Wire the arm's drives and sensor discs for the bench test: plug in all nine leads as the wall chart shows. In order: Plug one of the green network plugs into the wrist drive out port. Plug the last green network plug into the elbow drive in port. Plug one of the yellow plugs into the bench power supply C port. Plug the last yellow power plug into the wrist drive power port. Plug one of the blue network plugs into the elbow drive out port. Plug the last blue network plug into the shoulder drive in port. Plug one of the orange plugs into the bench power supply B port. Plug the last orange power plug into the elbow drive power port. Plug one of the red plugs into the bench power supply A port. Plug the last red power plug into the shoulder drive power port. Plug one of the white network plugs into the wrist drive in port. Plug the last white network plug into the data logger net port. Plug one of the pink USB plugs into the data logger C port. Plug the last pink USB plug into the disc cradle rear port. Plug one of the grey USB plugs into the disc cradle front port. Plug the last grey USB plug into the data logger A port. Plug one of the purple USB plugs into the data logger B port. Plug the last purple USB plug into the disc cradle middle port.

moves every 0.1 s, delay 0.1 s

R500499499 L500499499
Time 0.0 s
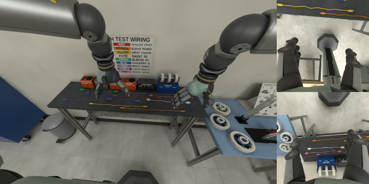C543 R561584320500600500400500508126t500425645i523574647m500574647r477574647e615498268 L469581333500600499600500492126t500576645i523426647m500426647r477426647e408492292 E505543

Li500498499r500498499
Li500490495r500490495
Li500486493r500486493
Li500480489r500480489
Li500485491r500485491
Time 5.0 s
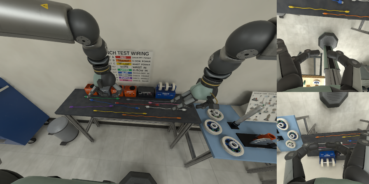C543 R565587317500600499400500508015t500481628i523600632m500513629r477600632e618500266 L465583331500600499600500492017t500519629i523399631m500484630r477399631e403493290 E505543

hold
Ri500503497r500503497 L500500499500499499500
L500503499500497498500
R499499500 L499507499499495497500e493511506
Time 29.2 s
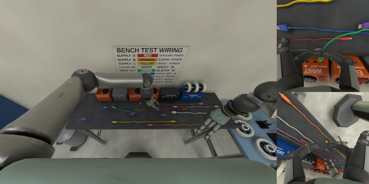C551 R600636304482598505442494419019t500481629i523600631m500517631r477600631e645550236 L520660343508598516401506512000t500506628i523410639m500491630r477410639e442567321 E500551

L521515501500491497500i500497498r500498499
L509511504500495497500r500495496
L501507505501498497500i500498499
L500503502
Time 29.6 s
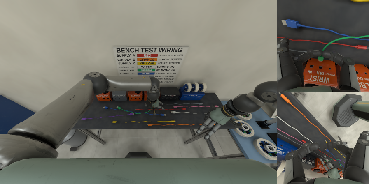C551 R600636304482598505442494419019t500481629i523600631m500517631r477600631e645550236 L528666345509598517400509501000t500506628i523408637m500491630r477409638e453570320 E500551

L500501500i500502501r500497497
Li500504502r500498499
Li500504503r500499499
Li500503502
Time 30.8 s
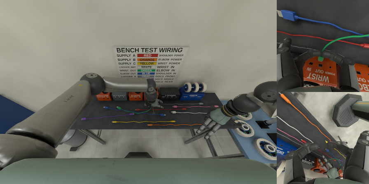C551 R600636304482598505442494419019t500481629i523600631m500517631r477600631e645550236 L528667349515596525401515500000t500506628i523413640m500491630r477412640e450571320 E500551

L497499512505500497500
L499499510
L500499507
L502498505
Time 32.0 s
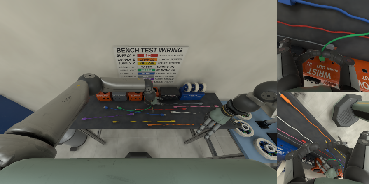C551 R600636304482598505442494419019t500481629i523600631m500517631r477600631e645550237 L529666355519593531402519501000t500506628i523411640m500491630r477413640e447572320 E500551

L497499498t500495497i500504502
L497500493t500497499i500502501m500506498r500501500
L498500489500499499500t500498499i500498499m500504499r500497498
L499499486i500495497m500505498r500495497
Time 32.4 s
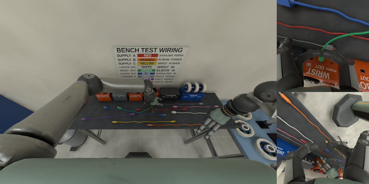C551 R600636304482598505442494419019t500481629i523600631m500517631r477600631e645550236 L528667353518593532402519500000t500506629i523414641m500491630r477415641e446572320 E500551

L499498487500500500500t500497498i500497498r500496498
L499498490i500502501m500506497r500501501
L499499494t500496497i500506504m500507496r500505503
L499500497i500506504r500507504
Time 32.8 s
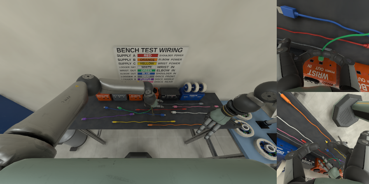C551 R600636304482598505442494419019t500481629i523600631m500517631r477600631e646550236 L528666349519593532402520500000t500506629i523412640m500491631r477412639e445573320 E500551

Li500507504r500507504
Li500504502r500506503
Li500503501r500505502
Li500503501
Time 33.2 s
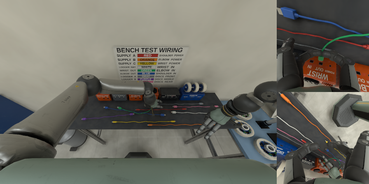C551 R600636304482598505442494419019t500481629i523600631m500517631r477600631e646550236 L528667348519593531402520500000t500506629i523419644m500491630r477419644e445573320 E500551

Li500503501r500502501
hold
L499499502500500502500
L498498505501500504500e513494501
L498498509501499504500
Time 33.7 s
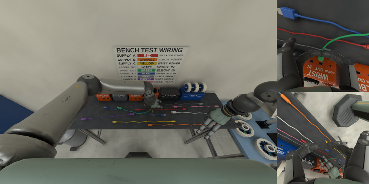C551 R600636304482598505442494419019t500481629i523600631m500517631r477600631e646550236 L528667349518593531402518500000t500506629i523422645m500491630r477422645e446573320 E500551

L497499511501499505500
L498499510
L498498509
L499498506
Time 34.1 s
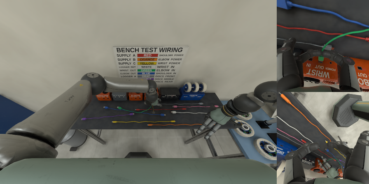C551 R600635304482598505442494419019t500481629i523600631m500517631r477600631e645550236 L528666353512594533401512500000t500506629i523422645m500491630r477422645e451571320 E500551

L502499503m500506497
L503499503t500497498i500497499m500505497r500497499
L502499503i500493497r500493497
L500499503i500492496r500492496
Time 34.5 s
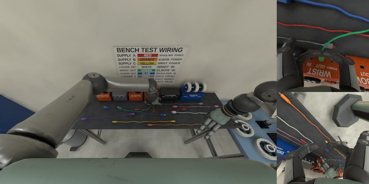C551 R600635304482598505442494419019t500481629i523600631m500517631r477600631e646550237 L529666355512594533401512500000t500506629i523421645m500491630r477421645e452571320 E500551

Lt500496498m500506497
Li500496498m500507496r500496498
Lt500495497m500508496
Lm500509495
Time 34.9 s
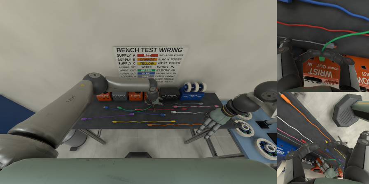C551 R600635304482598505442494419019t500481629i523600631m500517631r477600631e645550237 L529666356512594533401512500000t500506629i523413641m500491630r477413641e453571320 E500551

L497501505503502500500t500494497i500501500
L495502508505504500500t500494496m500510494
L496500508500501500500i500502501m500511494r500501500
L498495509492497500500t500493495i500503501m500512493
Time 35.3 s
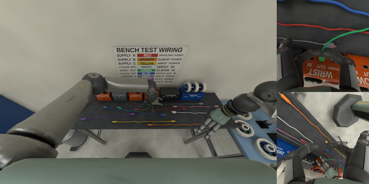C551 R600635304482598505442494419019t500481629i523600631m500517631r477600631e645550237 L528667357513593535401512504000t500505628i523414641m500491630r477412641e452571320 E500551

L497495508493500500500i500504502m500513493r500502501
L494499508500506500500t500495497m500509495r500504502
L494500508504504500500t500497499i500498499m500505498r500501501
L497500506504498499500t500498499i500494497r500497498
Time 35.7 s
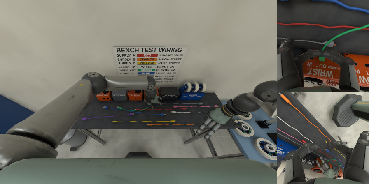C551 R600635305482598505442494419019t500481629i523600631m500517631r477600631e645550237 L528666358514595529401512507000t500505628i523417642m500491630r477415642e452570321 E500551

L499499504503496499500i500492496r500494496
hold
Lt500497498i500496498r500495497
hold
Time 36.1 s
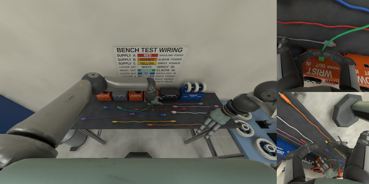C551 R600635305482598505442494419019t500481629i523600631m500517631r477600631e646550237 L528667358513594532401512505000t500506628i523409638m500491630r477411639e451571320 E500551

Li500499499m500506497
L499498503500499500500t500496498i500498499m500507497r500501500
L499498501i500499499r500502501
L500498499t500495497i500501501m500508496r500503502
L500498497i500501501m500509495r500503502
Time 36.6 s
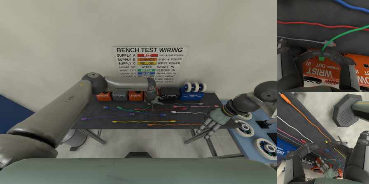C551 R600635304482598505442494419019t500481629i523600631m500517631r477600631e645550237 L528666358513594532401512504000t500506629i523407637m500491630r477409638e451571320 E500551

Li500502501m500510495r500503502
Lt500494496i500500499m500510494r500504502
Lt500495497i500501501m500508496r500506503
Lt500497499i500505503m500504498r500505503
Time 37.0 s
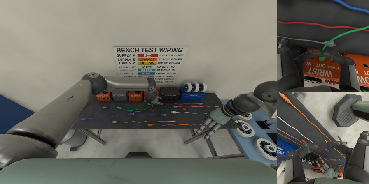C551 R600635304482598505442494419019t500481629i523600631m500517631r477600631e645550236 L528666357513594532401512504000t500506629i523409638m500492630r477413640e451571320 E500551

Li500506504r500502501
L500499498t500499499i500503502m500502498r500497498
Lt500505499i500491493m500498499r500489494
Lt500510500i500486490m500494500r500486491
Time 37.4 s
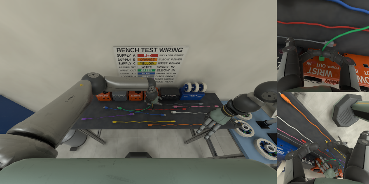C551 R600635304482598505442494419019t500481629i523600631m500517631r477600631e646550236 L529666357513594532401512504000t500506629i523416643m500491631r477415641e452571320 E500551

L499499498t500511501i500487491m500493500r500485489
Lt500510500
Lt500505500i500495496
Lt500501500i500495496m500499500
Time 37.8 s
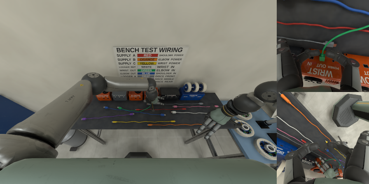C551 R600635304482598505442494419019t500481629i523600631m500517631r477600631e645550236 L529666357513594532401512504014t500517629i523403634m500485631r477399630e451571320 E500551

Li500495495
L499496499498500501500
L499492499496501502500i500497497
L498485497492502503500
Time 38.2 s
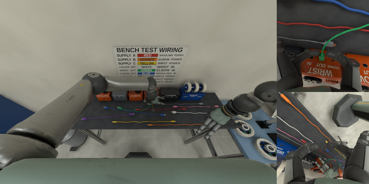C551 R600635304482598505442494419019t500481629i523600631m500517631r477600631e646550236 L529665357512595530401511504015t500517629i523399630m500484631r477398629e452570320 E500551

L495479493488503505500
R492500501 L486476482490507505500e498481504
R483501504500499500500 L476475471495511502500
R470502507500498500500 L465478467499512501500
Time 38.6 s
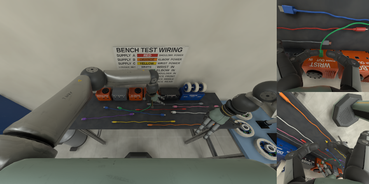C551 R597636305482598505442494419019t500481629i523600631m500517631r477600631e645550237 L524657351508598517401506511015t500517629i523397629m500484631r477398629e453565321 E500551

R459504511500498500500 L459481469500512500500e457478504
R453505513500498500500 L456486475500511500500e456476501
R452506514501497500500 L452490479499510500500
R451506515501497500500 L451492481499510500500
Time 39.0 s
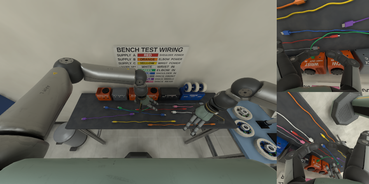C551 R581638310482598504445494417019t500481629i523600631m500517631r477600631e644552253 L507649339511598516404506528015t500517629i523397629m500484631r477398629e434555323 E500551

R449506515500497500500 L450492482499510500500
R449506514500497500500e475506554 L450493483499509501500
R449506514501497500500e470507552 L449493482500509501500
R448506514501497500500e467508550 L449493482500509500500
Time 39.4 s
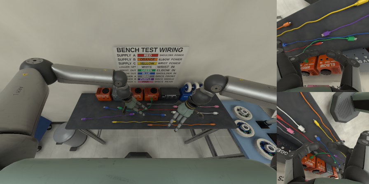C551 R559641316482598503449494414019t500481629i523600631m500517631r477600631e636555275 L486646332513598513409506542015t500517629i523397629m500484631r477398629e411553317 E500551

R448506514e464507547 L449493482499509500500
R449506515500498500500 L450492483499509500500
R449506515500497500500e457500542 L449492483500509500500
R450506513501497501500e455496537 L450493483500509501500
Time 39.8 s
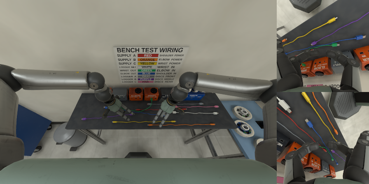C551 R537644323482598502452493413019t500481629i523600631m500517631r477600631e620559296 L465643325515598511416507554015t500517629i523397629m500484631r477398629e388550305 E500551

R450506514501497501500 L450493482500509501500
R450506514501497500500 L450493482500509500500
R450507514500497500500 L451493483500509500500
R449506515500497500500 L450492482499509501500
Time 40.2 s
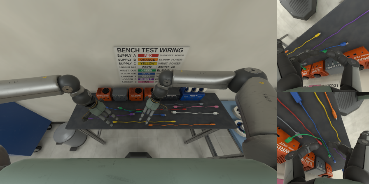C551 R515648330482598502456494410019t500481629i523600631m500517631r477600631e601559311 L443641318516598510424506565015t500517629i523397629m500484631r477398629e370549285 E500551

R451506514501497500500 L452492483499509501500
R452506514501497501500 L452492483500509500500
R452507515501497501500 L452492483500509500500
R452508514501498500500e448502507 L454493483500509501500
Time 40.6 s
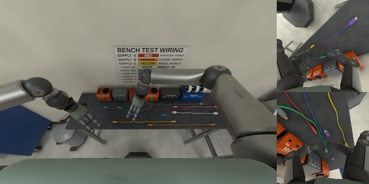C551 R493651336482598501460494408019t500481629i523600631m500517631r477600631e579562319 L422637310518598507434506575015t500517629i523397629m500484631r477398629e358549260 E500551

R452512514501498500500e444503504 L456493484500508501500
R458519513501498500500 L466494488500506501500
R463526511500497501500 L477495491500505501500
R475524508e466518493 L489497495
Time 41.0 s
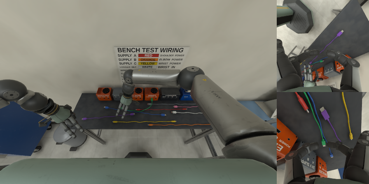C551 R473658343482598500463494407019t500481629i523600631m500517631r477600631e556564321 L405635305518598506442506582015t500517629i523397629m500484631r477398629e355551241 E500551

R486516505
R495508501501500500500
R499503499
hold
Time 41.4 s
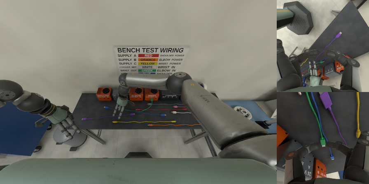C551 R467664345482598500465494407019t500481629i523600631m500517631r477600631e546569319 L403635304517598505444506582015t500517629i523397629m500484631r477398629e355551238 E500551

R500499499
hold
hold
hold
hold
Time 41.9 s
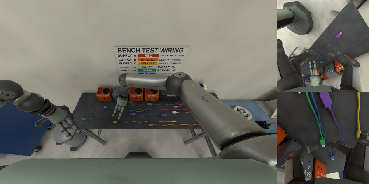C551 R467664345482598500465494407019t500481629i523600631m500517631r477600631e545570318 L403635304517598505444506582015t500517629i523397629m500484631r477398629e355551239 E500551

L502499499
R503499499 L503499499
L503499499
hold
hold
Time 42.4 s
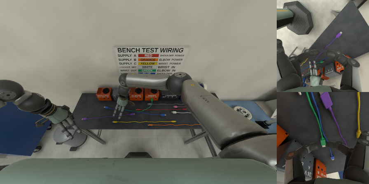C551 R467664345482598501465494407019t500481629i523600631m500517631r477600631e546570319 L403635304517598505444506582015t500517629i523397629m500484631r477398629e355551239 E500551

hold
R494502500500497500500t500497500m500503500
R487506502500495500500t500496500m500504500
R488511501t500496500m500504500
R494513500501498501500
